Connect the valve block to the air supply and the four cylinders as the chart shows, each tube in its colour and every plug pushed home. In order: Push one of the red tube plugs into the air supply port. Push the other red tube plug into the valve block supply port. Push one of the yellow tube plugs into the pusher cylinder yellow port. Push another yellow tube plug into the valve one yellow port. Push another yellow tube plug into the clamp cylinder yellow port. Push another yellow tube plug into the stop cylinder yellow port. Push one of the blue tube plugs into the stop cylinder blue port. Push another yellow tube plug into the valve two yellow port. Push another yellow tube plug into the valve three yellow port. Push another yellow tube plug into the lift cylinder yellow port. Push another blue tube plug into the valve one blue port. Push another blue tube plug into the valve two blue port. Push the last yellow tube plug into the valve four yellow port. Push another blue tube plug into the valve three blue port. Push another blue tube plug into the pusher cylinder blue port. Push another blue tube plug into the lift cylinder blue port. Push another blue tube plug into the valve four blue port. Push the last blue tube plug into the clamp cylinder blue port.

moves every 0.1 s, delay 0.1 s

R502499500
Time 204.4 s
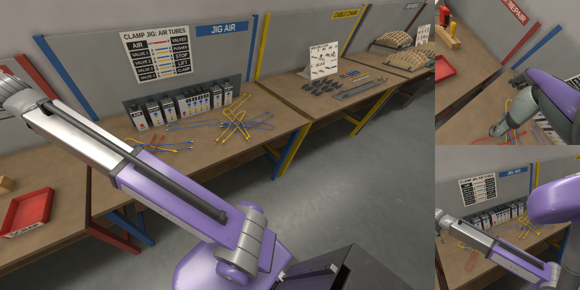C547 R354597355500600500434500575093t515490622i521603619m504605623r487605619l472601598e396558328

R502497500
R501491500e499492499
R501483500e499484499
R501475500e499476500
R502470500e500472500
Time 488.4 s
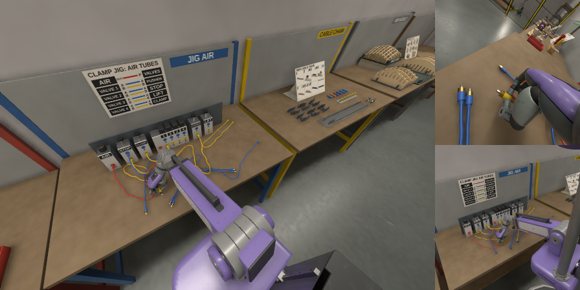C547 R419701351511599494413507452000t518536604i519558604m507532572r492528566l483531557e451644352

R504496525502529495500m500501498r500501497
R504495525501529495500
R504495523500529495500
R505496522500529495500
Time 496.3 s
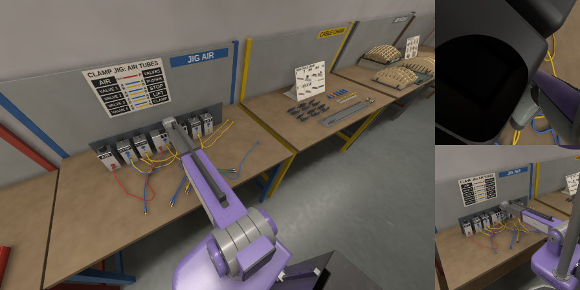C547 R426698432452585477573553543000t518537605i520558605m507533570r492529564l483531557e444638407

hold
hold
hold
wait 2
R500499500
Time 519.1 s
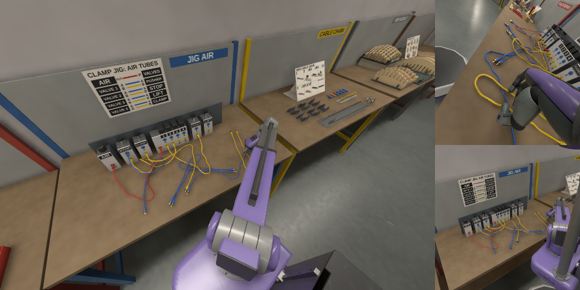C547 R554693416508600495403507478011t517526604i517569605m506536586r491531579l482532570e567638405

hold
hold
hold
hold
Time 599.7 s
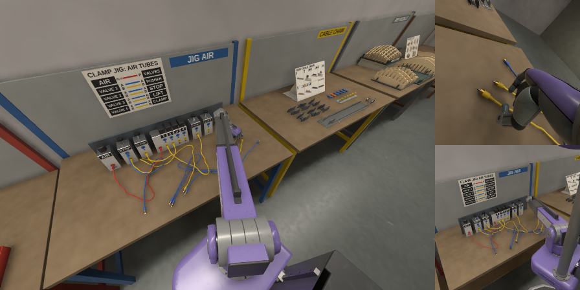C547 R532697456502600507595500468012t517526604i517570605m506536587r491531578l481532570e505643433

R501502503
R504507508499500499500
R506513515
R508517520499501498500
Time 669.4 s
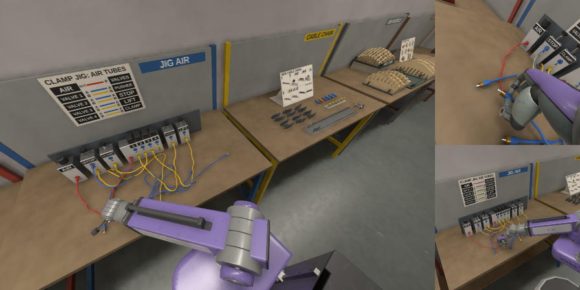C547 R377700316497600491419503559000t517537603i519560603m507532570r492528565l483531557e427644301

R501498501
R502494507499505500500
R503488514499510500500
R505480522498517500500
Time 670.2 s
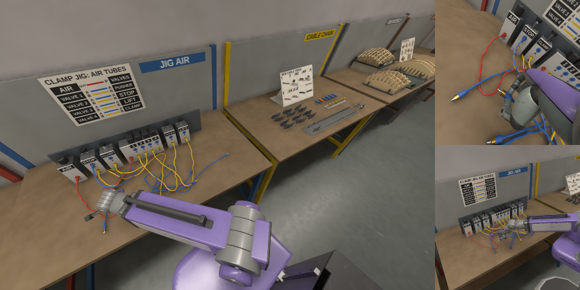C547 R380689329494599488445507583000t517537603i519560603m507532570r492528565l483531557e426634306

R507485536497529500500
R507493536497529500500
R508497536498529501500
R508499535498530501500
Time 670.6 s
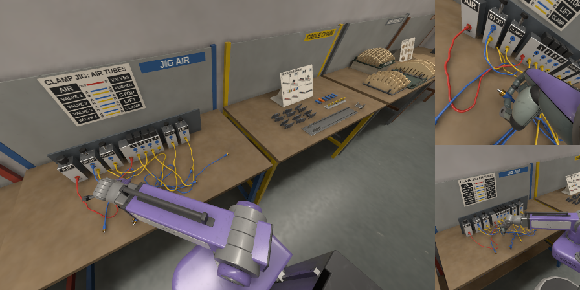C547 R382685342488598487479511597000t517537603i519559603m507532570r492528565l483531557e421631313

R508499535498529501500
R507499535497529501500
R507500535498529502500
R507499535498529502500
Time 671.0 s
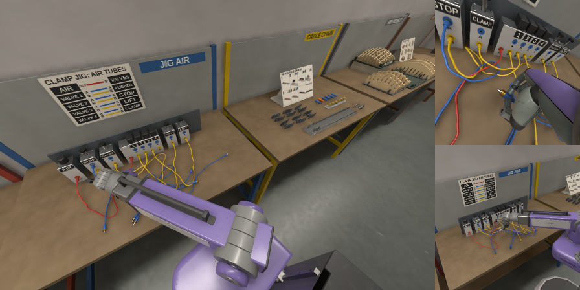C547 R384685355481598489516514598000t517537603i519559603m507532570r492528565l483531557e416631322

R507497534498528502500
R507495536498529502500
R507495535499529503500
R505495536499529503500
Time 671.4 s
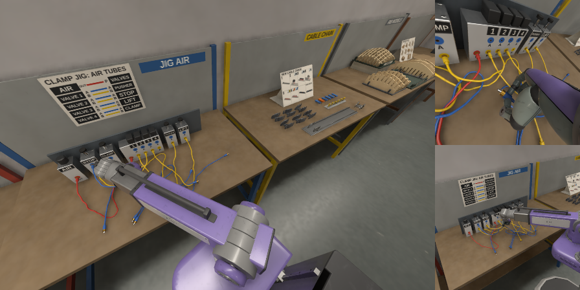C547 R386684368475597495550518585000t517537603i519559603m507532570r492528565l483531557e411629334

R503496537499528503500
R497500542500527502500
R491506546500525501500
R487510543500520500500
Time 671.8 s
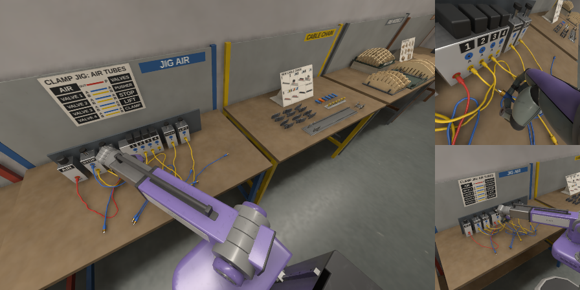C547 R385684383471596503576520562000t517537603i519559603m507532570r492528565l483531557e402630348

R487510537500515500500
R491508526501510500500
R494505516501506501500
R498502508500503501500
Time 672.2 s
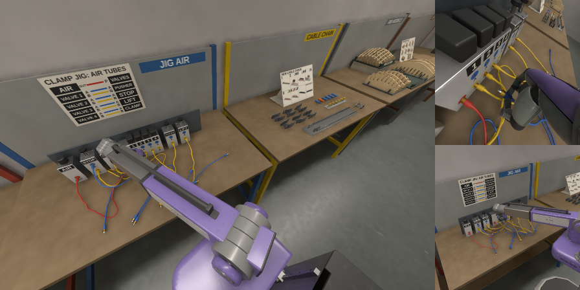C547 R381688394472596508584520550000t517537603i519559603m507532570r492528565l483531557e394633359

R500500503t504513492i503486491r500500497
R501499501500500500500
hold
hold
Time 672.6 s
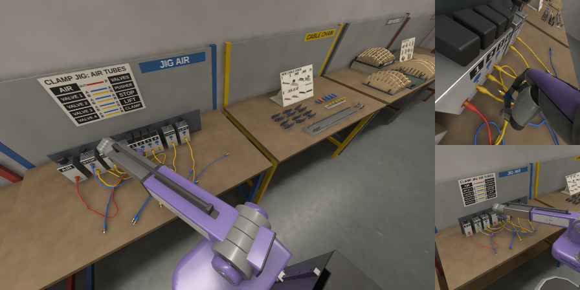C547 R381688395472596508585521549000t518537603i519559603m507532570r492528564l483531557e394633360

hold
hold
hold
hold
hold
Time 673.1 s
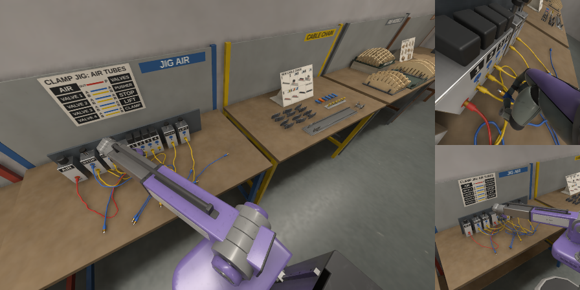C547 R381688395472596508585521549000t518537603i519559603m507532570r492528564l483531557e394633360

hold
hold
hold
hold
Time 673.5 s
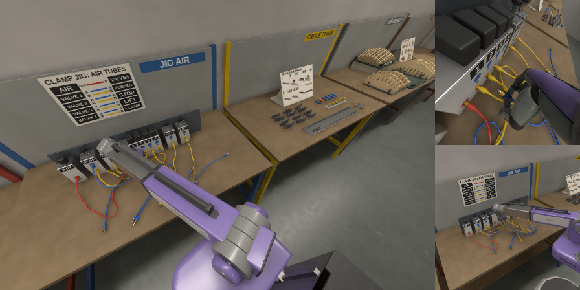C547 R381688395472596508585521549000t519537603i519559603m507532570r492528564l483531557e394633360

hold
hold
hold
hold
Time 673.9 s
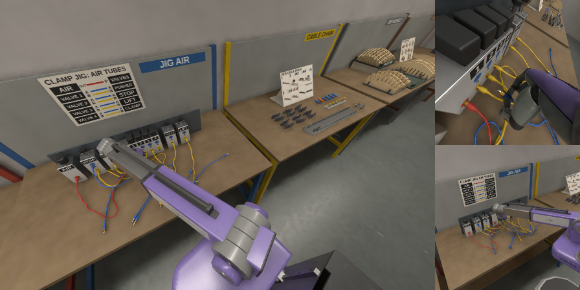C547 R381688395472596508585521549000t519537603i519559603m507532570r492528564l483531557e394633360

hold
hold
hold
hold
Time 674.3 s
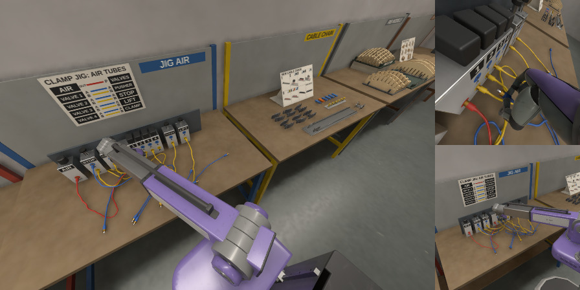C547 R381688395472596508585521549000t519537603i519559603m507532570r492528564l483531557e394633360

hold
hold
Rt502514491i503488492
hold
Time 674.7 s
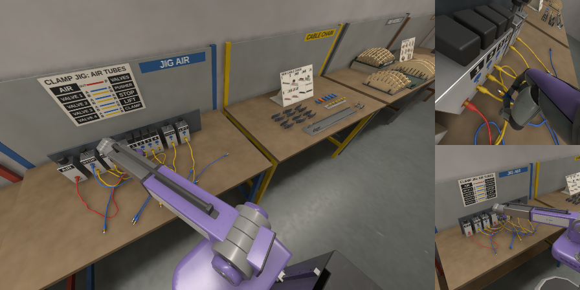C547 R381688395472596508585521549000t519537604i519558603m507532570r492528564l483531557e394633360

hold
hold
hold
Rt501515490
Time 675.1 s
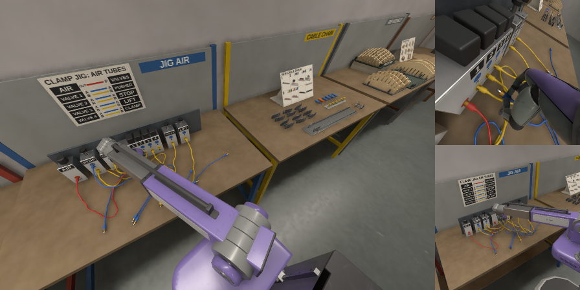C547 R381688395472596508585521549000t519537604i519558603m507532570r492528564l483531557e394633360

hold
R501499501499500499500
R499498505496500498500
R497497509493500496500
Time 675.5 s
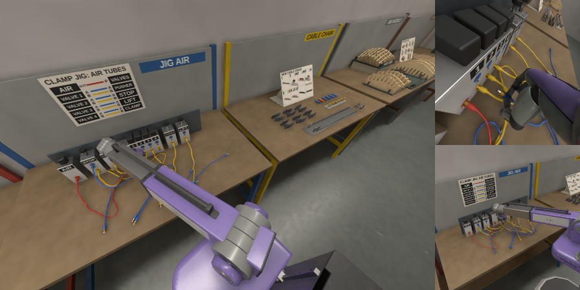C547 R380688396473596506585520549000t518537604i519558603m507532570r492528564l483531557e393633362

R495497513492499496500
R494497515491499495500
R494497515491499495500
R494497514492499496500
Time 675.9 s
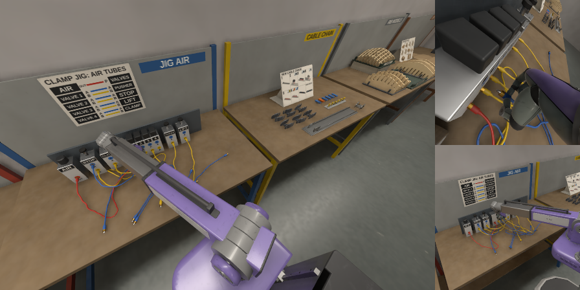C547 R378688400479598495586520547000t518537604i519558603m507532570r492528564l483531557e387631372

R495498512494499497500
R497499509
R498499506
hold
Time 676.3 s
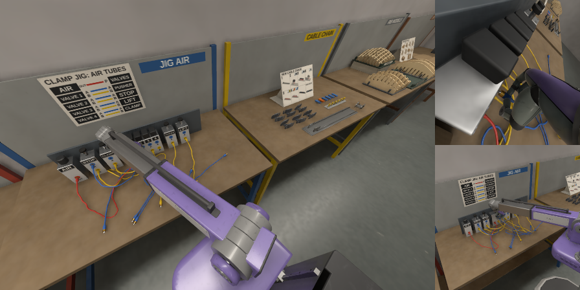C547 R376688404482598490586521547000t518537604i519558603m507532570r492528564l483531557e384631378

Rt502515489i503489494
hold
hold
hold
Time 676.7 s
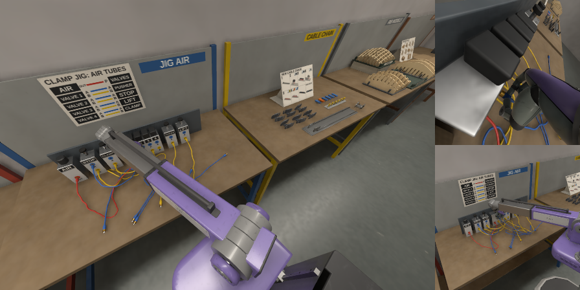C547 R376688404482598490586521547000t518537604i519558603m507532570r492528564l483531557e383631378

hold
hold
hold
R501497500
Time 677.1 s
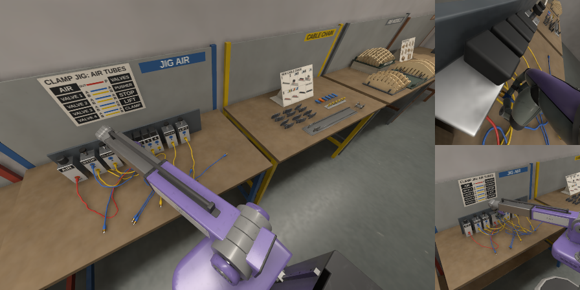C547 R376688404482598490586521547000t518537604i519559603m507532570r492528564l483531557e383631378

R501496500
hold
hold
hold
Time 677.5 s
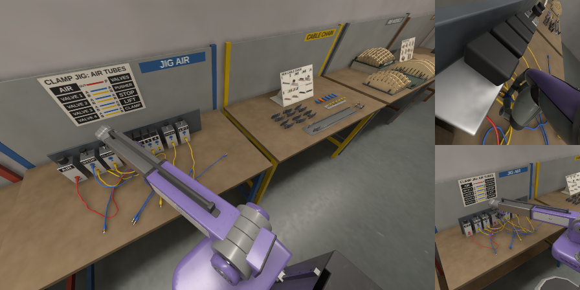C547 R376687404482598490586521547000t518537604i519559603m507532570r492528564l483531557e383630378

hold
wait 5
R500499502t502515488i502489494
R499499503
R498499504
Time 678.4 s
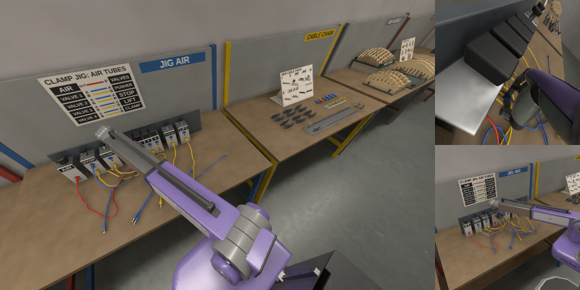C547 R376687405482598490586521547000t518537604i519559603m507532570r492528564l483531557e383631378

R499498504
R499498504
R499498504
hold
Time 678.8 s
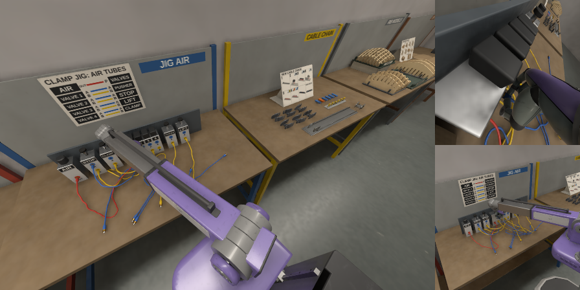C547 R375687406482598490586520547000t517537604i519559603m507532570r492528564l483531557e382631380

R500499502
R500499502
hold
hold
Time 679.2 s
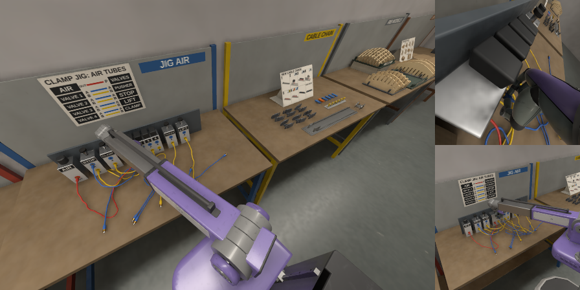C547 R375687406482598490586521547000t517538604i519559603m507532570r492528564l483531557e382631380

hold
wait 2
R500499501
R499499502
R499499503499500499500
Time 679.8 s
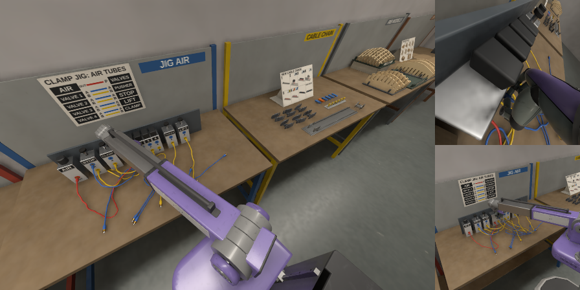C547 R375687406482598490586521547000t518538604i519559603m507532570r492528564l483531557e382631380

R499499503497500498500
R499498502496500498500
R498498502498502499500
R498499502501503500500
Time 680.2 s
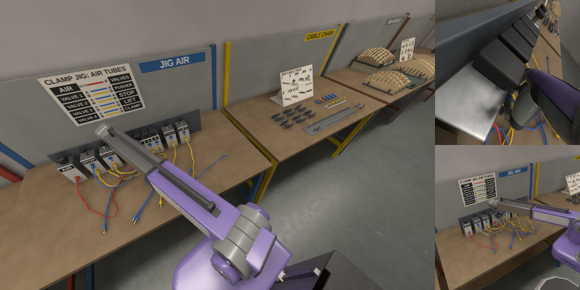C547 R375687407484598487587520545000t518538604i519559603m507532570r492528564l483531557e380630382

R499500503503500501500
R500500503503497502500
R500500503503495502500
R499500503503496502500
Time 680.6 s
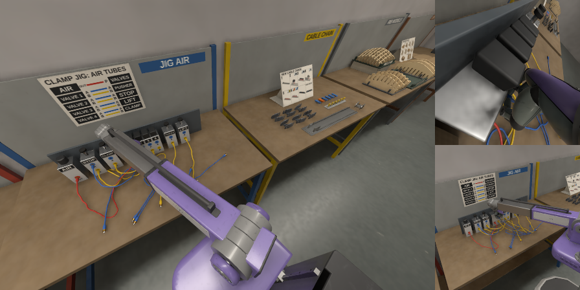C547 R375687407482598490586520547000t517538603i519559603m507532570r492528564l483531557e381631381

R498500503503499502500
R498500503502502501500
R498499503499502500500
R498499503497501499500
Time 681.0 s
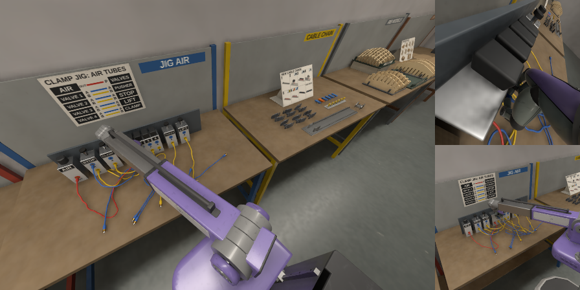C547 R374687407481598493586520547000t517538603i519559604m507532570r492528564l483531557e382631380

R498499503497500499500
hold
hold
hold
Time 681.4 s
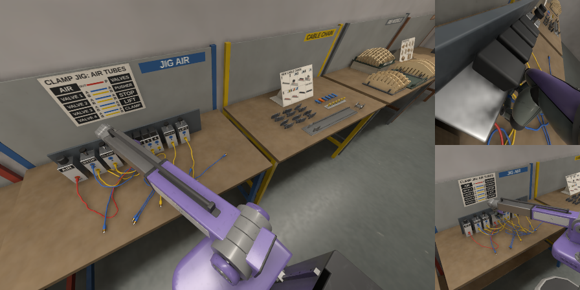C547 R374687407482598490586520546000t517538603i519560604m507532570r492528564l483531557e381631381

R498499504
R498499505
R498500505503499501500
R499501504504499502500
R500500503502497502500
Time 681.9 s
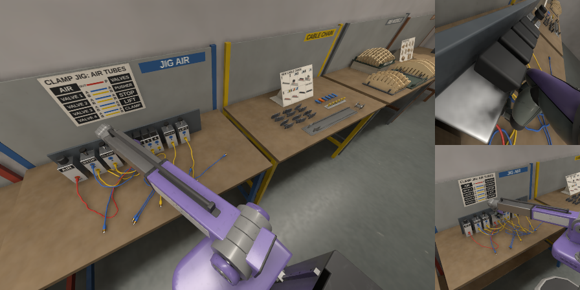C547 R374687408481598493586520547000t517538603i519559604m507532570r492528564l483531557e381631380

R500499504499496500500
R499498504497499498500
R497498504497503498500t503515487
R497498504496505498500
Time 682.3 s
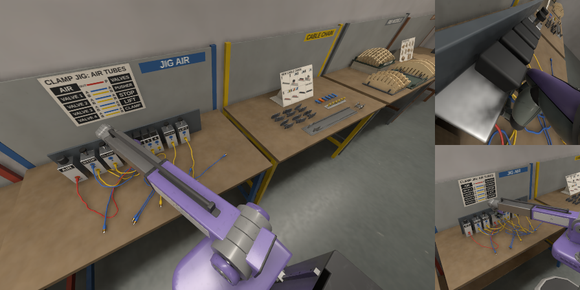C547 R374687408482598491586520547000t517538603i519560604m507532570r492528564l483531557e381631382

R497498504496504498500
R498498505496500498500
R499498505498497499500
R499499505501497501500
